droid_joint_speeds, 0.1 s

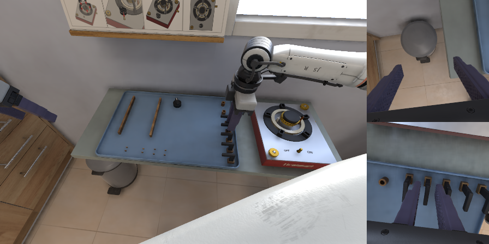R joints 72 64 -80 112 -99 88 -17, 412 -305 62, 0 0 -100, -90 43 0, 27. L joints 96 51 -97 85 -89 70 -172, 590 286 144, 28 -13 -95, -44 -90 0, 93. Torso joints 336. Base. Head -20 52. Camera 141 -26 518, 58 -21 -79, -34 -94 0

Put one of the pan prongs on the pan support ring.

[-0.07, 0.00, -0.03, -0.01, -0.07, -0.08, 0.00, 0.83, 0.00, 0.00, 0.00, 0.00, 0.00, 0.00, 0.00, 0.27, 0.000, 0.000, 0.000, 0.00, 0.00, 0.00]
